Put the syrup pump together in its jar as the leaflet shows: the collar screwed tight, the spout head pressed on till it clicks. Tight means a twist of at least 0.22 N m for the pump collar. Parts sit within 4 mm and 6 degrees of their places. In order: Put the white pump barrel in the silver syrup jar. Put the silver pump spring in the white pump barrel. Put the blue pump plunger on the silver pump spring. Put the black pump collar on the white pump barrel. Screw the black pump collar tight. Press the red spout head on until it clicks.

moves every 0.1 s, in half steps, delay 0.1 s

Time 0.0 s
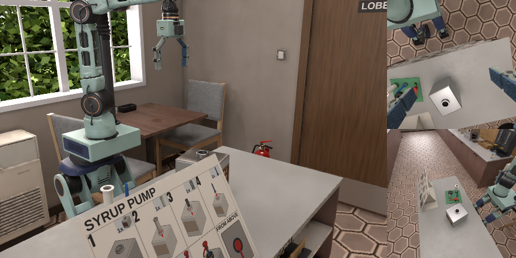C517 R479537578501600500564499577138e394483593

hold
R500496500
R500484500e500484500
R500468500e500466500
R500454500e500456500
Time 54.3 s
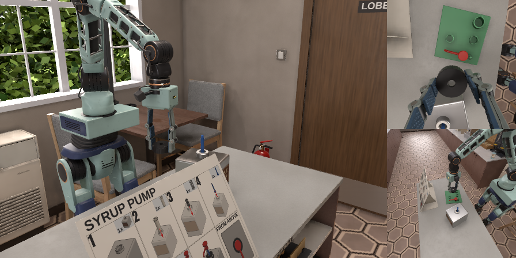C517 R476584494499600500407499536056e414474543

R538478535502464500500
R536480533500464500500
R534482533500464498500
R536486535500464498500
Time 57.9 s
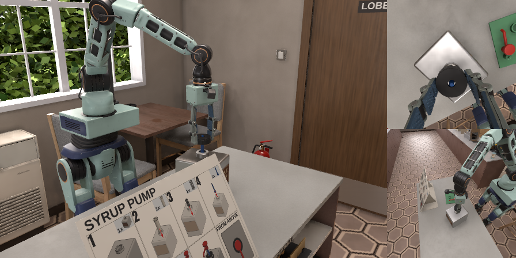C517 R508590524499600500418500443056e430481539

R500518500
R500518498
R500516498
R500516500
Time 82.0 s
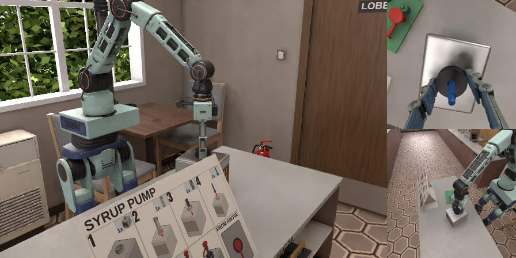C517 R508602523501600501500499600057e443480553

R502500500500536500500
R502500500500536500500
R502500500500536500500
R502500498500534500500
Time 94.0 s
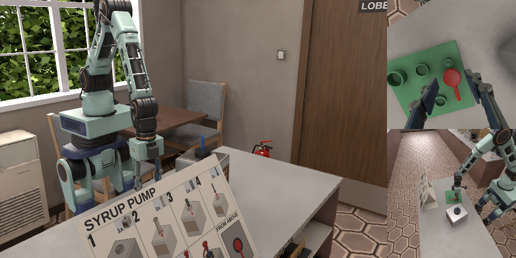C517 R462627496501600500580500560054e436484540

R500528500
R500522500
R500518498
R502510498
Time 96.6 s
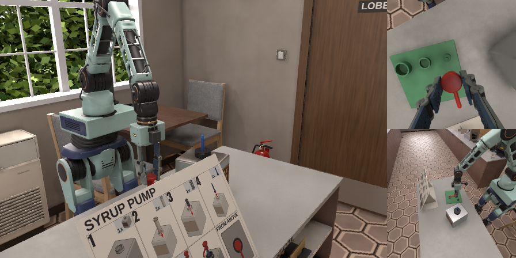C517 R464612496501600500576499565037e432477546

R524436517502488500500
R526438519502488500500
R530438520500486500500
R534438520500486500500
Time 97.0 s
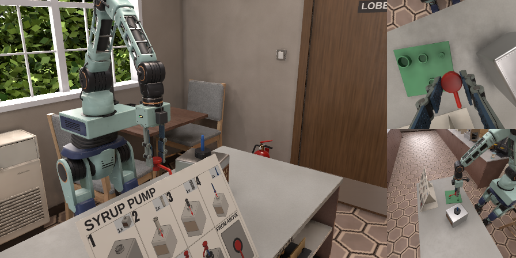C517 R469598500501600500570499572037e428471554

R541438523500486500500
R549440526500486500500
R553442529500486502500
R553448531502486500500
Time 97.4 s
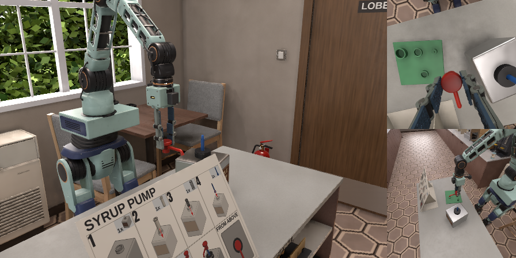C517 R479583506501600500560500580037e427468562

R553456531502486500500
R549464530500488500500
R549476530500488500500
R551484531500488500500
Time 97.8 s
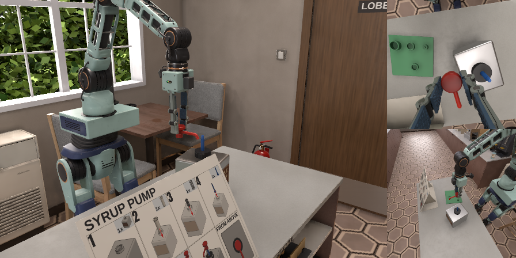C517 R489575512500600500553500585037e428467564

R551488529500490500500
R549490528500492498500
R543494528500494498500
R535496525
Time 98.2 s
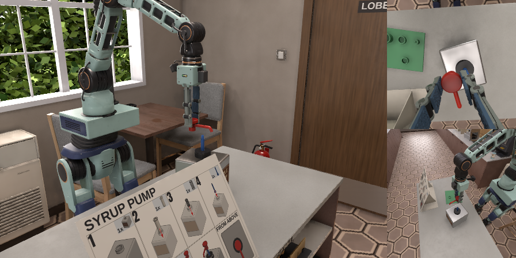C517 R500572518500600500546500589037e432469564

R526506519
R518514514
R513518510
R509516505
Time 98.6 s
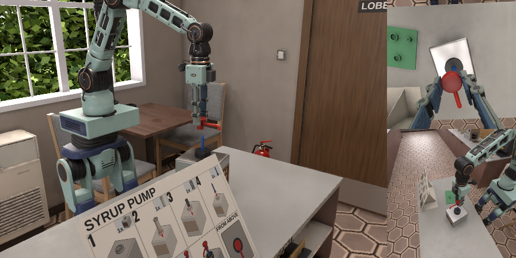C517 R506573523501600500545500589037e435470565

hold
R502502500
R500500500
hold
hold
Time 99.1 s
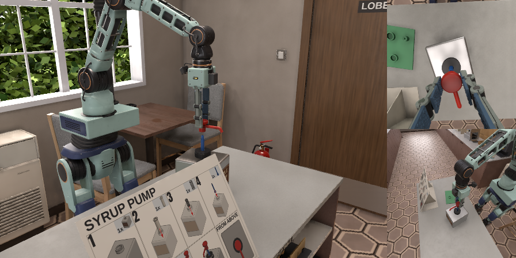C517 R507575523501600500545499589037e437471564

R500502500
R500504500
R500506500
R500508498
R500508498
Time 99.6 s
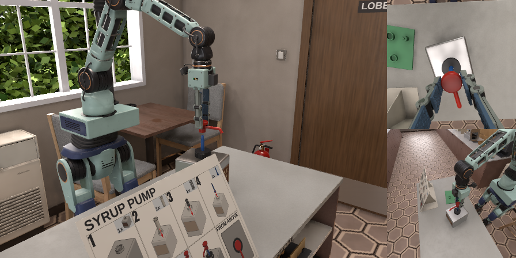C517 R507576523501600500545499589037e437471564

R498508498
R498506498
R500504498
hold
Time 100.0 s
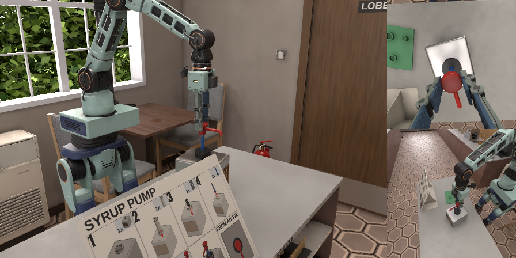C517 R507578523501600500545499589037e438471564

hold
R500500500
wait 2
R500502500
R502502500
R502504502
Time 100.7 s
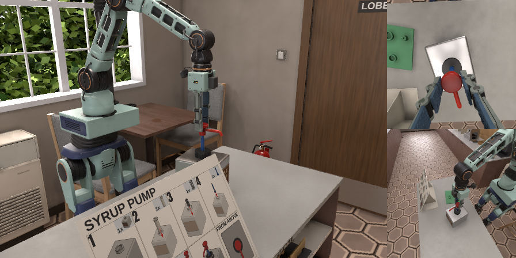C517 R507578523501600500545499589037e438472564

R502504502
R500504500
R498504500
R498506500
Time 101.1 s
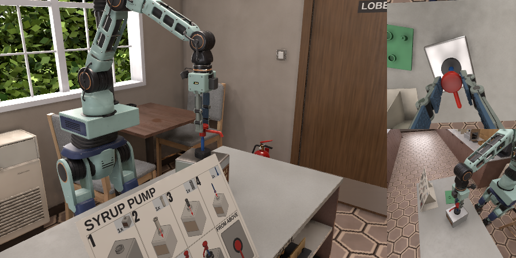C517 R507579523501600500545499589037e438472564

R498506500
R500508500
R500510500
R500510500
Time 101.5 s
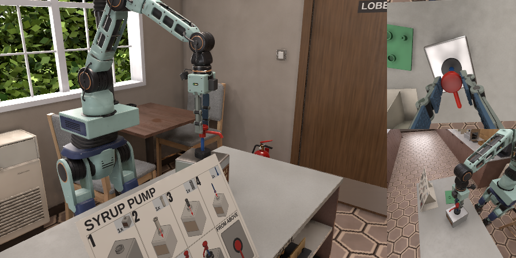C517 R507580523501600500545499589037e438472563

R498510500
R498512500
R500512500
R500514502
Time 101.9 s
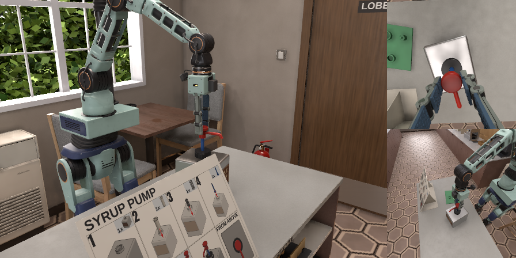C517 R507580523501600500545499589037e438472563

hold
hold
R500510500
hold
hold
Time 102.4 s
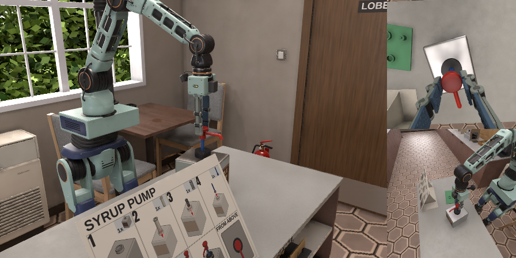C517 R507581523501600500545500589037e439472563

hold
R500510500
R500512500
R500514500
R500514500
R500516500
hold
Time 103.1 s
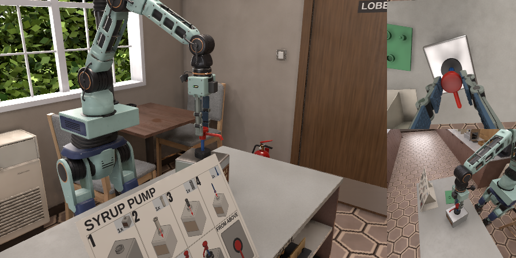C517 R507582523502600500545500589037e439472563

R500518500
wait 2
R498520500
R498522500
R498524502
R500526502
hold
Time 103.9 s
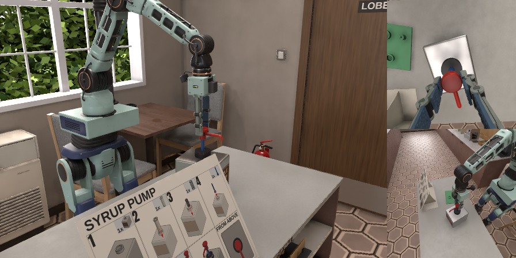C517 R507582523502600500545500589037e439472563

hold
R498528502
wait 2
R498524502
R498522502
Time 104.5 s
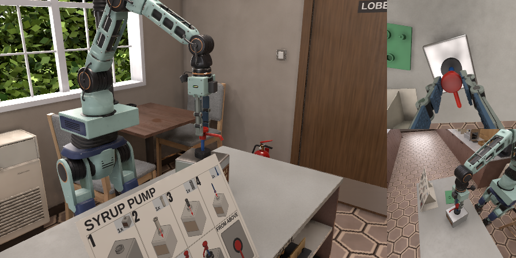C517 R508582523502600499545500589037e439472563

R498518502
R500514502
R498510502
R498506502
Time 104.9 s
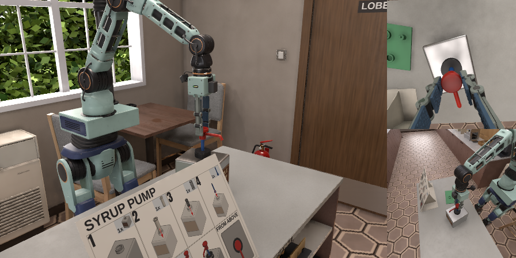C517 R508582523502600500545500589037e439472563

R498502502
R500498500
R500496500
R500494500
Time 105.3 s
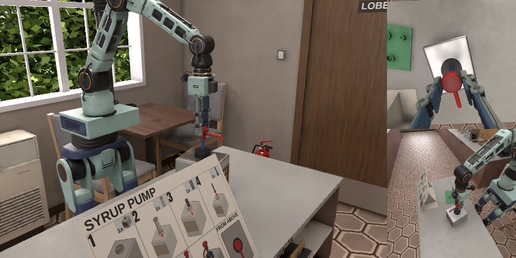C517 R507581523501600500545500589037e439472563

hold
hold
hold
R500498500
R500494500
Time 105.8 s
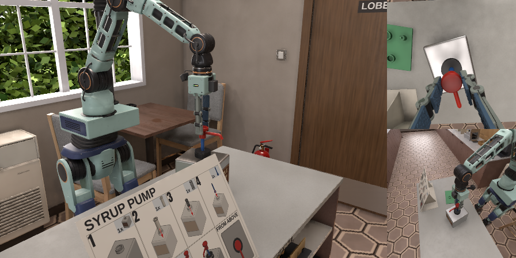C517 R507581523501600500545499589037e439472563

R500492500
R500492502
R500492500
R500494500
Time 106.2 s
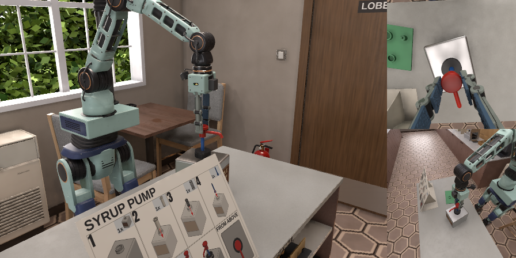C517 R507579523501600500545499589037e438472563

hold
hold
hold
R500504500
R500506498
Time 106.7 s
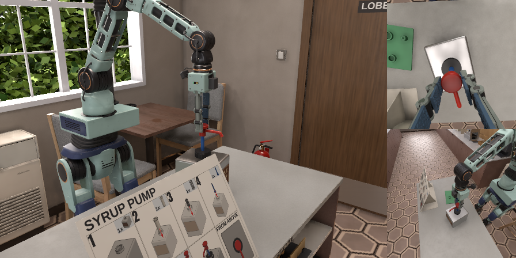C517 R507579523501600500545499589037e438472564

R500508498
R500508500
R500508500
R500506500
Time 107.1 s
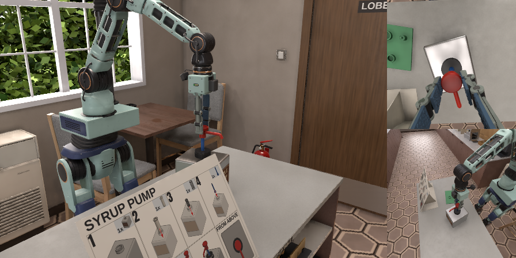C517 R507580523501600500545499589037e439472563

R500506500
R500506500
R500506500
hold
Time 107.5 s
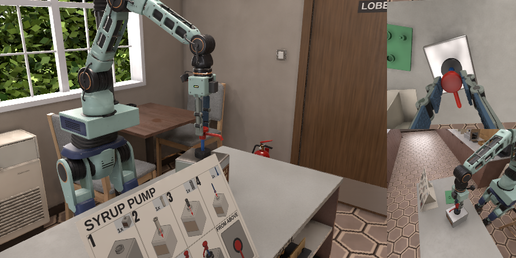C517 R508582523501600500545499589037e439473563

hold
R500502500500500500520
hold
hold
hold
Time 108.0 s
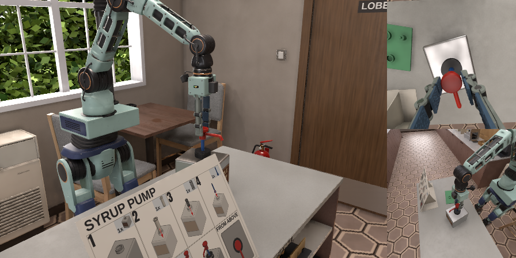C517 R508582523501600500545499589045e439473563

hold
hold
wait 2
R500488500
R498476500
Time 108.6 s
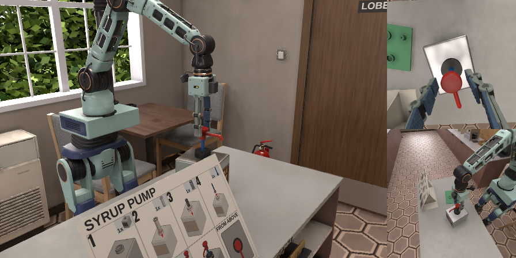C517 R507582523501600500545499589058e439473563

R498468500
R500464500500500500505
R502456498
R498452500502500500522
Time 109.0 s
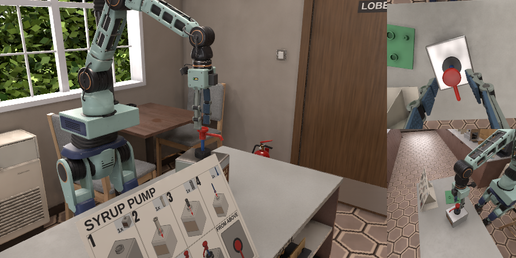C517 R507574523501600500545499589062e437471564

R492450503
R485450508500498502531
R480454516
R475462521500500500523
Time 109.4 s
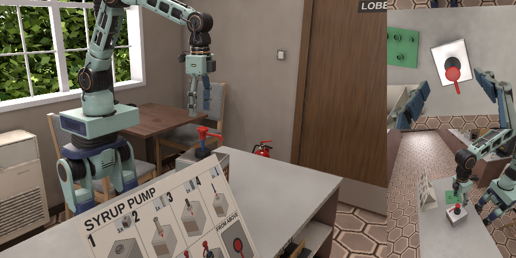C517 R505562524501600500545500589099e432467568

R471468523
R467472522500500500525
R467478522
R467482524502500502515
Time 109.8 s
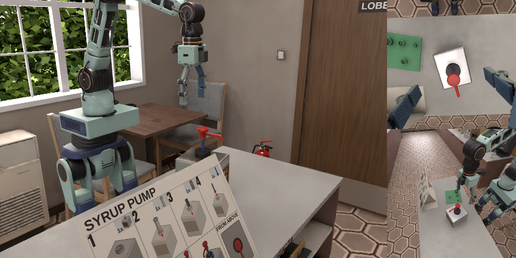C517 R499556528501600500545500589128e426464572

R471488521
R476492515
R487496508500500500500
hold
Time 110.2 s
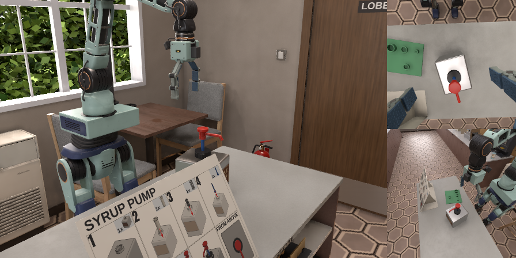C517 R493554532501600500545499589138e420462576

R500500500
hold
hold
hold
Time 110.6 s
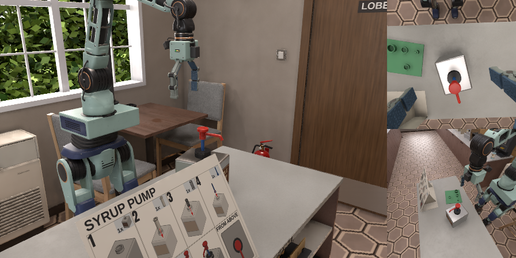C517 R493554533501600500545499589138e419461576

hold
hold
hold
hold
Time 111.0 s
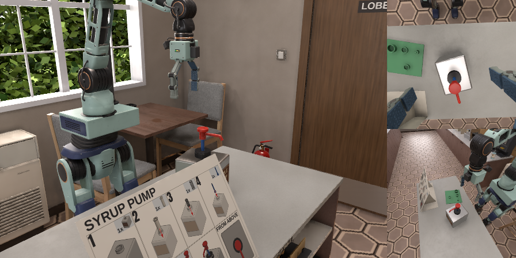C517 R493554533501600500545499589138e419461576

hold
hold
hold
hold
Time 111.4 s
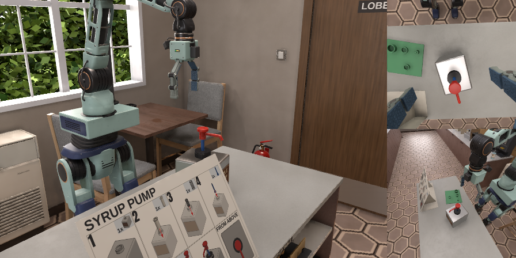C517 R493554533501600500545499589138e419461576

done
